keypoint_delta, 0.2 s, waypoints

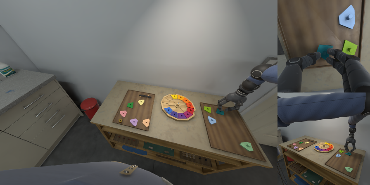R 711 645 456, -1 100 0, -90 0 43, 17, tips 0 -20 176, 15 19 178, -15 19 178. Base. Camera 706, 0 70 71, 100 1 0

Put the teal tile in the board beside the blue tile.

R500504499505500500496500503t500500500i500500500m500500500 B500500500
